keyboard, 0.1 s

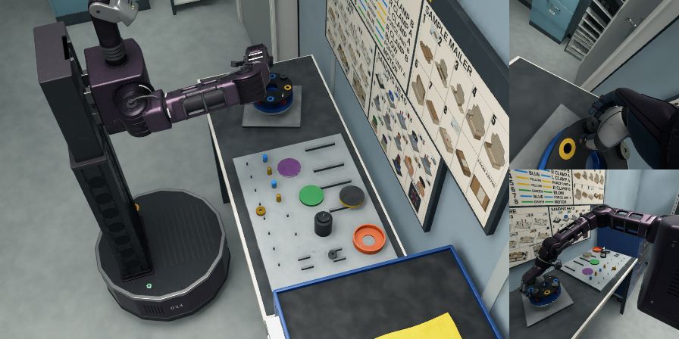R -80 1460 1573, 0 100 0, 11 0 99, 35, tips 13 16 105, 20 63 106, 5 63 105, -8 33 55, -17 33 50. Base. Camera 1577, -5 78 62, 100 7 0

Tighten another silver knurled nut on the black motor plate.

> x1
